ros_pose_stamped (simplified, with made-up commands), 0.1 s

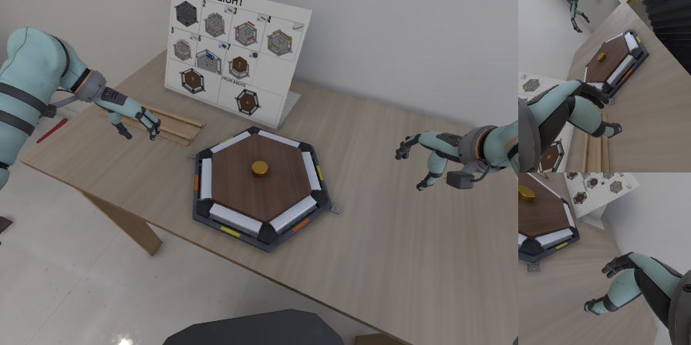R 375 -346 134, 2 0 -100, 100 3 2, 59, tips 13 4 105, 18 75 105, 3 76 105. L 569 195 99, 0 0 -100, 12 99 0, 41, tips 13 -12 105, 17 -66 105, 3 -67 105. Base. Head -8 46. Camera 143 -12 498, 58 -10 -81, -14 -99 2
right_pose: {position: {x: 0.3754, y: -0.3462, z: 0.1340}, orientation: {x: 0.695, y: 0.719, z: 0.005, w: 0.008}}
right_gripper: {position: 0.0594}
right_thumb: {thumb_x: 0.0130, thumb_y: 0.0037, thumb_z: 0.1046}
right_index: {index_x: 0.0177, index_y: 0.0755, index_z: 0.1050}
right_middle: {middle_x: 0.0029, middle_y: 0.0758, middle_z: 0.1052}
left_pose: {position: {x: 0.5693, y: 0.1953, z: 0.0987}, orientation: {x: 0.058, y: 0.998, z: -0.002, w: 0.001}}
left_gripper: {position: 0.0414}
left_thumb: {thumb_x: 0.0127, thumb_y: -0.0124, thumb_z: 0.1046}
left_index: {index_x: 0.0174, index_y: -0.0662, index_z: 0.1050}
left_middle: {middle_x: 0.0031, middle_y: -0.0667, middle_z: 0.1049}
base: {forward: 0.0000, left: 0.0000, turn_left: 0.000}
head: {pan: -0.140, tilt: 0.802}

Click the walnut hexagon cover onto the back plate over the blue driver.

finished: true
